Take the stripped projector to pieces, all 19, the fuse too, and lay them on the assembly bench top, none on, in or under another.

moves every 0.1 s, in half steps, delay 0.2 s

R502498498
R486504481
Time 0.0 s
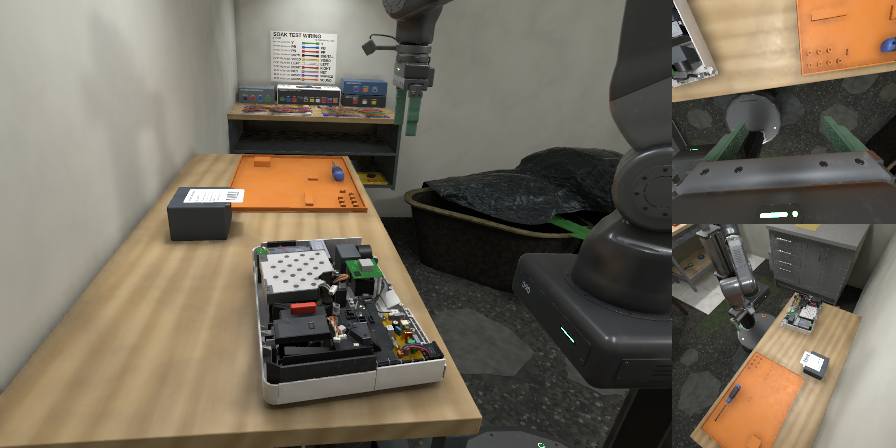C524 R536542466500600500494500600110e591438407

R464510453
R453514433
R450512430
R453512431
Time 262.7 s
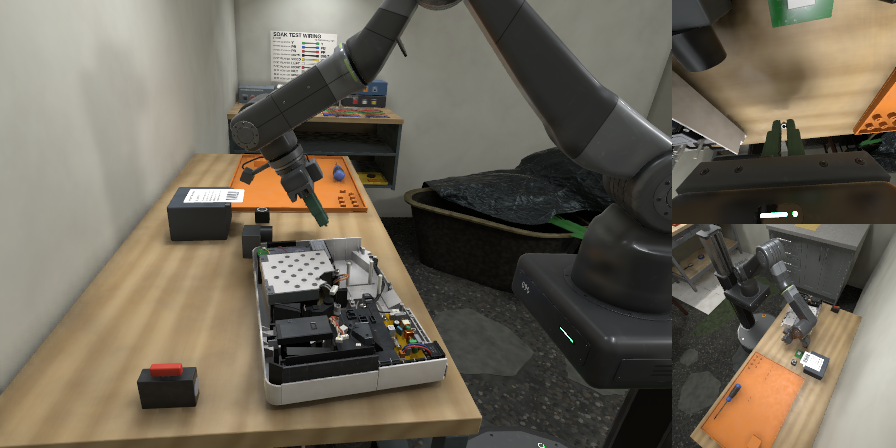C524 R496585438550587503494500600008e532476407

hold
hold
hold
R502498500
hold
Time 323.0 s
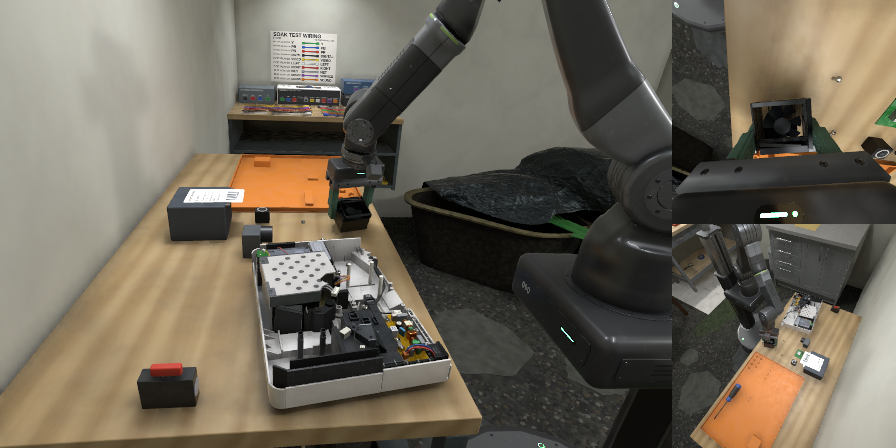C524 R509589458492598519408500460068e555456413

hold
R502498500
hold
hold
hold
R502500498
R502502498
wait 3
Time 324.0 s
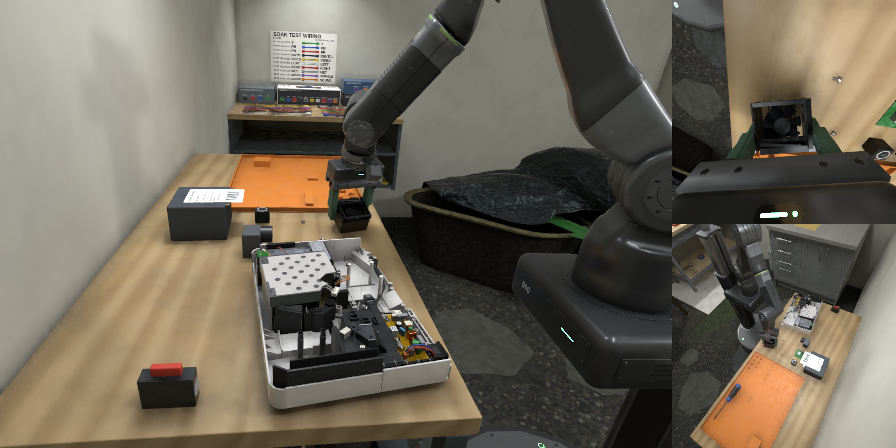C524 R509589458492598519408500460068e555456413

R504500498
hold
hold
R502500498
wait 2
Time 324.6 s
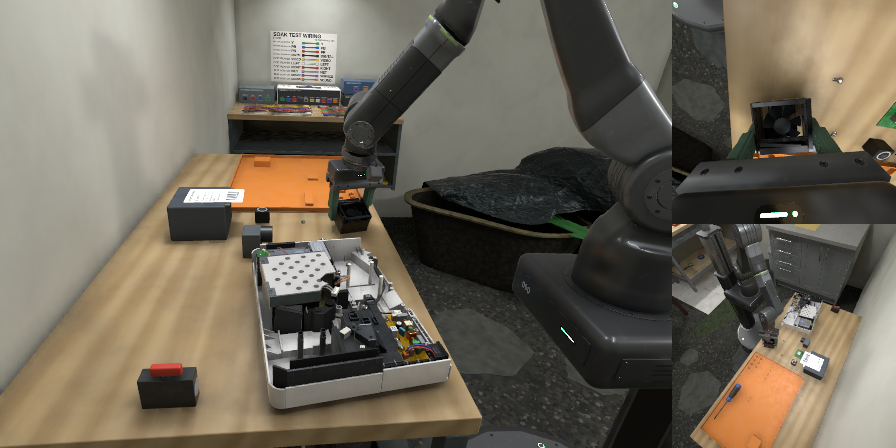C524 R509589457492598519408500460068e555456413

R502500498502500500514
R502502500502500500513
R502502500500500500500
hold
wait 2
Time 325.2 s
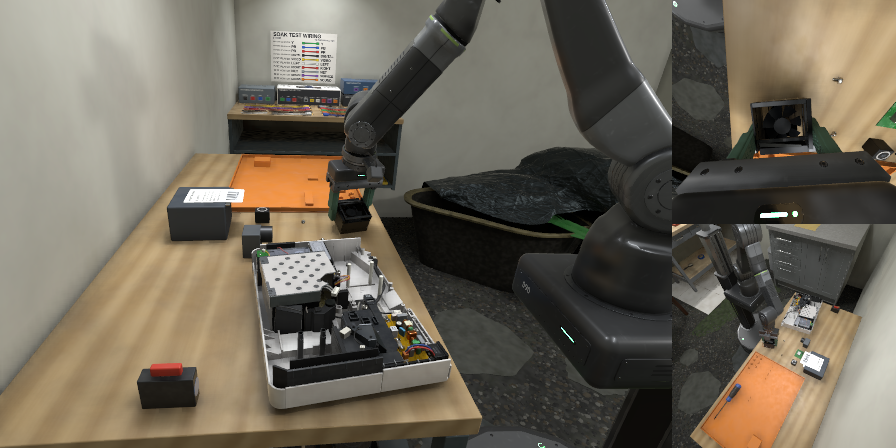C524 R509589457492598519408500460068e555456413

hold
hold
R504496502512500505500
R504496502525500510500
R502496500525500510500
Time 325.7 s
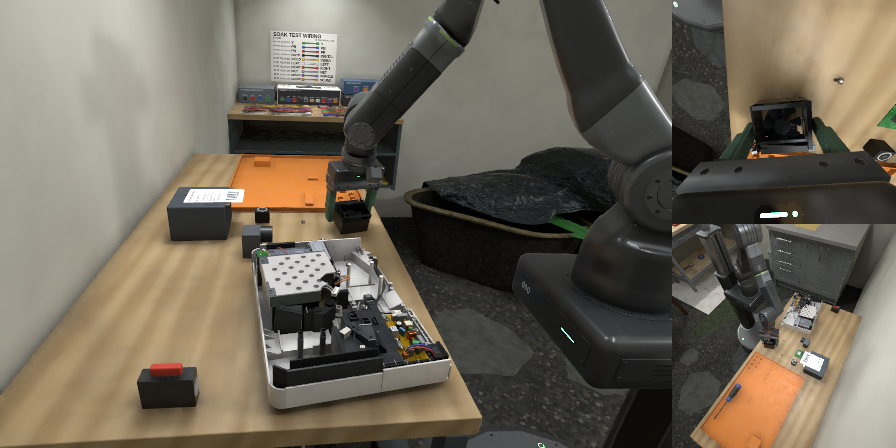C524 R509590458492598520408500460081e554457413

R500498500521500510500
R500500500521500510500
R502500498521500510500
R502498498521500510500
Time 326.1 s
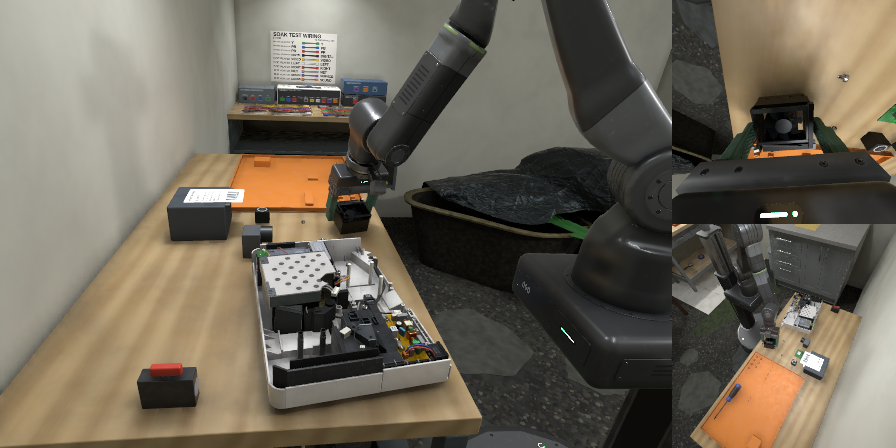C524 R509589458485592536408501461081e555456413

R500498500523500512500
R500500500527498512500
R500500500527498512500
R500498500527500514500
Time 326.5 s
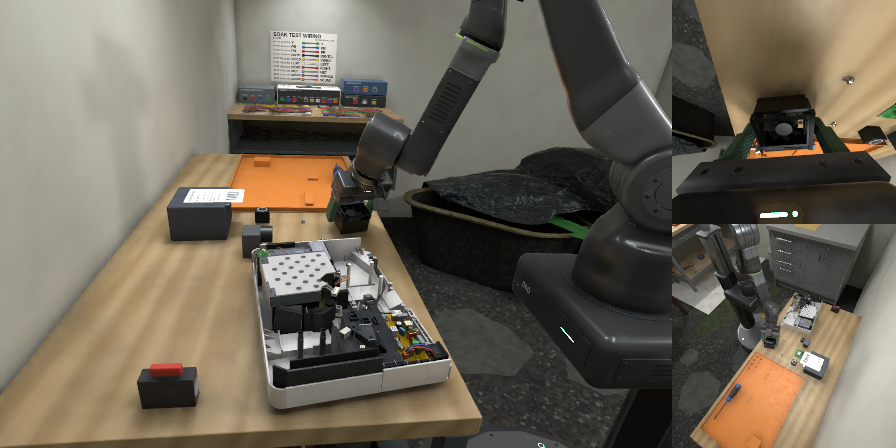C524 R509589458480585549408501461081e555457417

R500498500527500514500
R500498498527500512500
R500498498527500512500
R500498498527498512500
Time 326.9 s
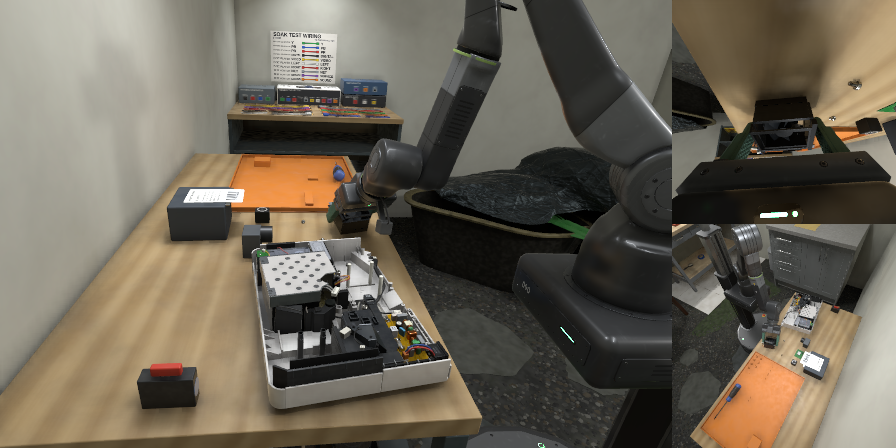C524 R509590458472569567408500461081e550462419

R500498500519498509500
R500498500508500503500
hold
hold
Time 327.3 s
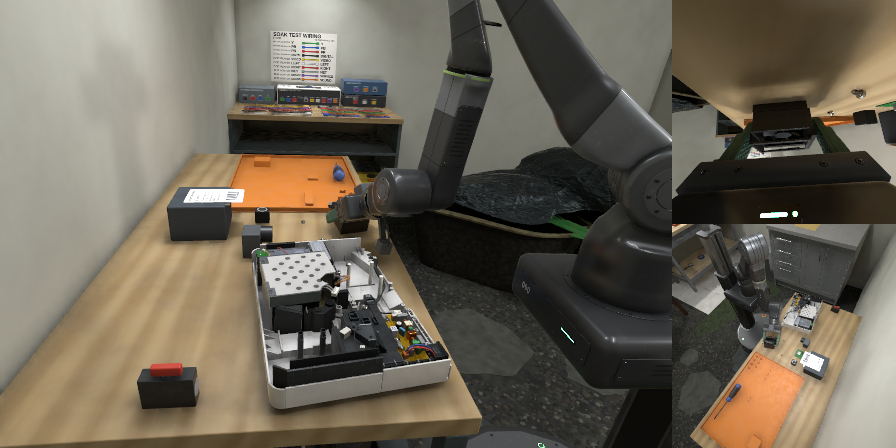C524 R508590458466553577408500460081e543469419

R502500498500500500460
R502500498500500500460
R502498498500500500460
hold
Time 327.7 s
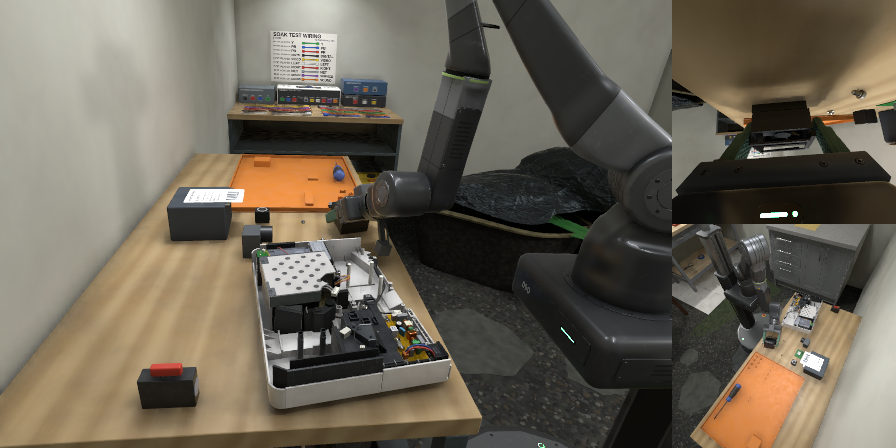C524 R508590458466553578408500460081e542469419

R502498500500500500460
R502498500500500500490
R502498500500500500490
R502498498500500500490
hold
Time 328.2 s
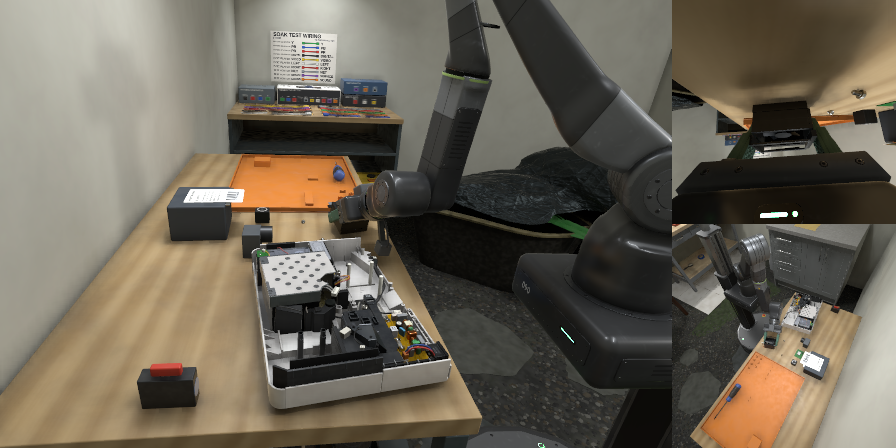C524 R508590458466553578408500460068e542469418

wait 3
R502496500496500500500
R502492500492502499500
R500490502488504495500
R498488504483506493500
R496488506479510492500
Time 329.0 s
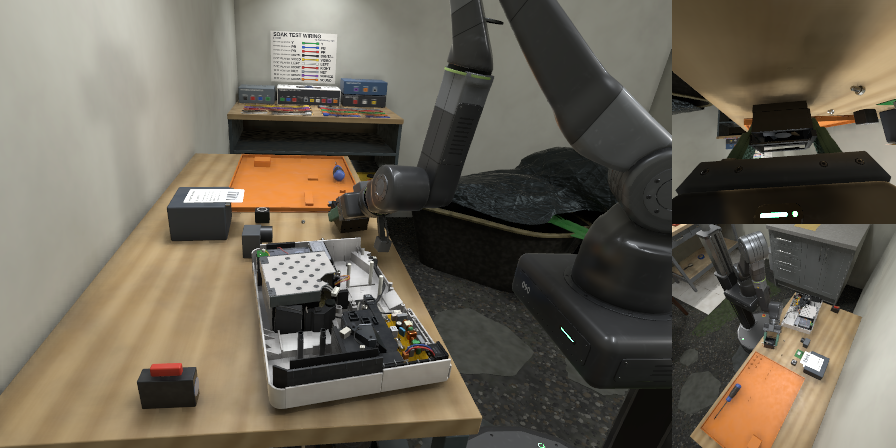C524 R508589459468557576408500461068e544467418

R492490505475514492500
R490492503473520492500
R490492505473522492500
R490492505473524494500
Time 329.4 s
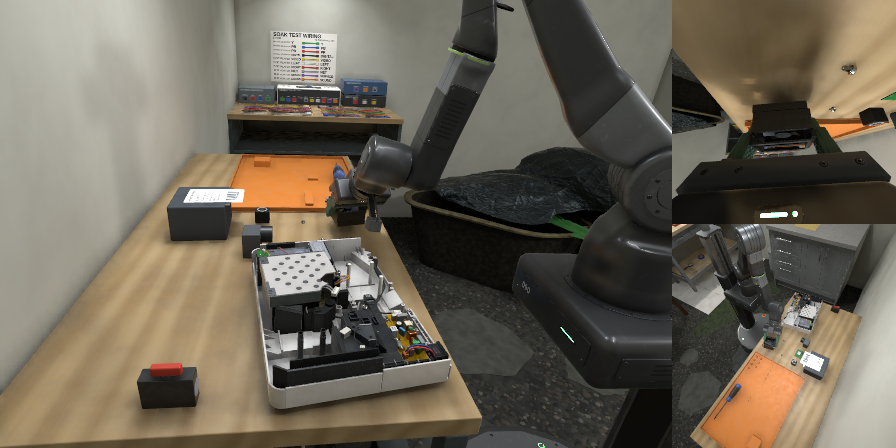C524 R507587460478571567405500470068e549461416

R490492503474528496500
R492494501472528496500
R494498500472526496500
R494498502472526498500
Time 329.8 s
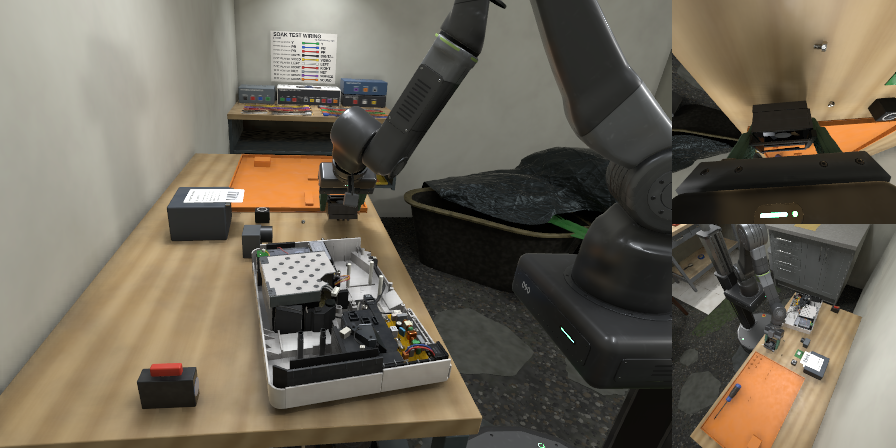C524 R504586461491583556401499486068e550459410

R494498500472524500500
R496498498472520500500
R498500498470518502500
R496502496470512502500
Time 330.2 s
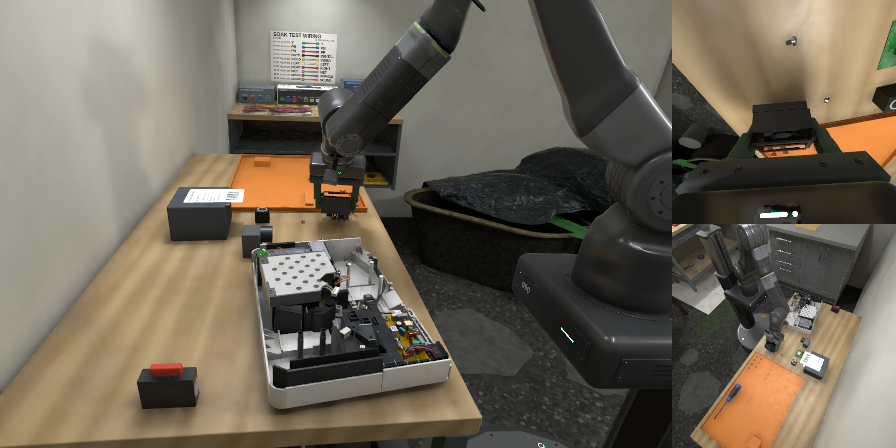C524 R502586462501594535400499507068e550459410

R496502496472508504500
R498502496472504504500
R500502496472500504500
R500502494472500504500
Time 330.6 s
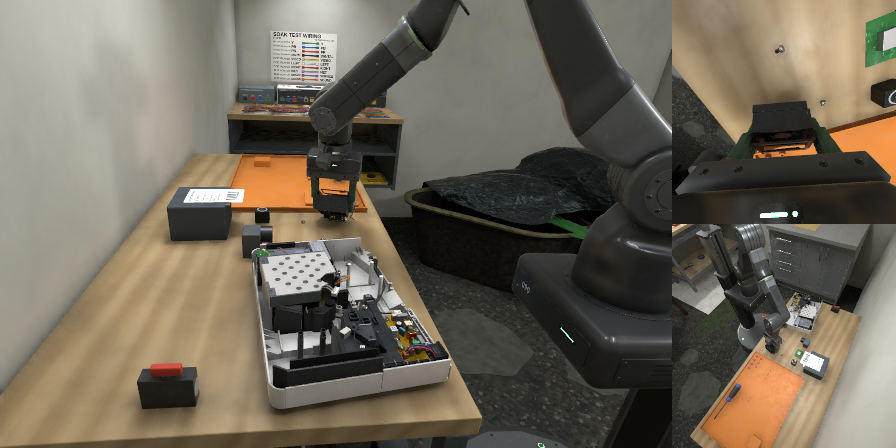C524 R501587461502599513401500515068e550461415

R502502494472500504500
R502502494470500504500
R504502496470500504500
R504502498472500506500
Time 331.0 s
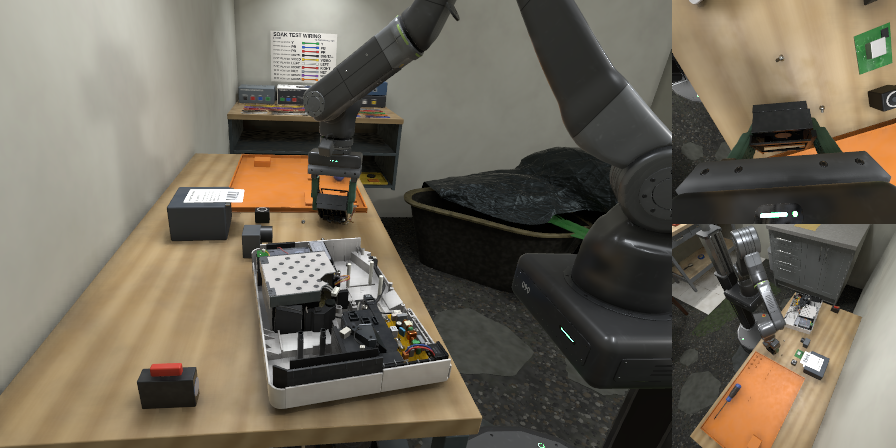C524 R500588460499600495401500515068e550463421

R504500498472500506500
R502496498472500504500
R502496500472500504500
R502498502472500504500
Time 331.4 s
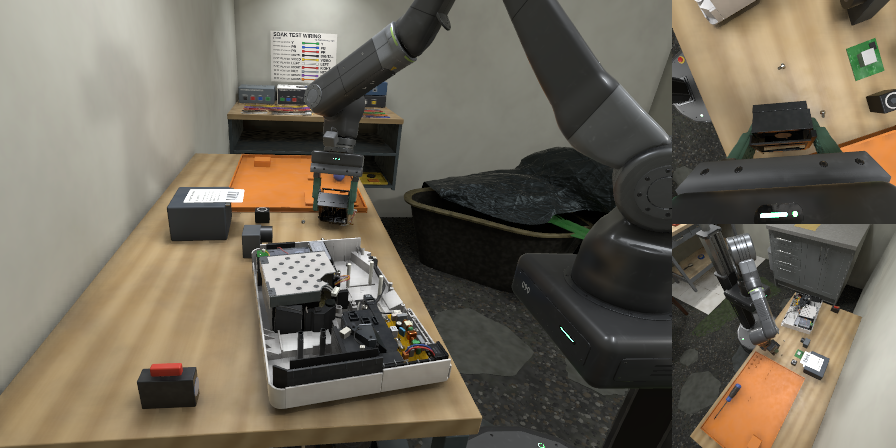C524 R500588460495596473401499515068e550466429

R502498502472500504500
R504498500474500504500
R504498500476500504500
R502498500476500504500
